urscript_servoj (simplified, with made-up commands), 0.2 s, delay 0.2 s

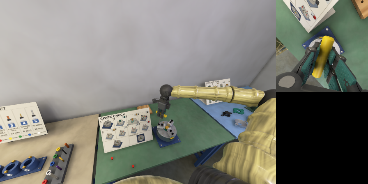R joints 129 80 45 129 91 81 17, 530 -414 258, 0 1 -100, 49 -87 -1, 20. Torso joints 787. Base. Camera 131 -36 833, 76 -33 -57, -40 -92 0
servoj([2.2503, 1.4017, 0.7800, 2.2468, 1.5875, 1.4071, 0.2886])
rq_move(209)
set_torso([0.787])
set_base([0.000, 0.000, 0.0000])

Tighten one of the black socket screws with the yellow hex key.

servoj([2.2394, 1.3993, 0.7919, 2.2472, 1.5921, 1.4076, 1.1348])
rq_move(255)
set_base([0.000, 0.000, 0.0001])
